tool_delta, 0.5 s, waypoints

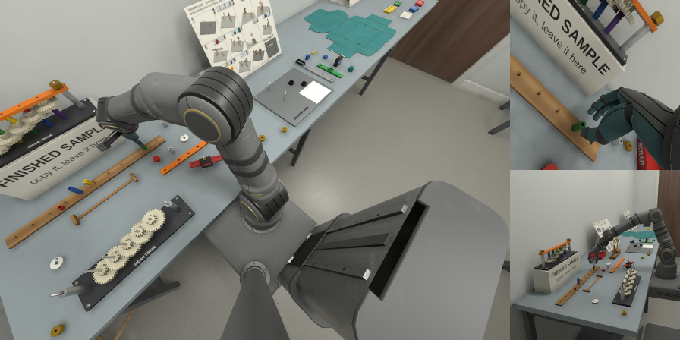R -414 488 359, 0 100 0, -73 0 69, 23, tips 13 21 105, 20 57 105, 5 57 105. Base. Camera 551, 0 90 44, 100 0 0

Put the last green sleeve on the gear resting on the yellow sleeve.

R501498528500500500501t500499500i500500500m500499500 B501500500
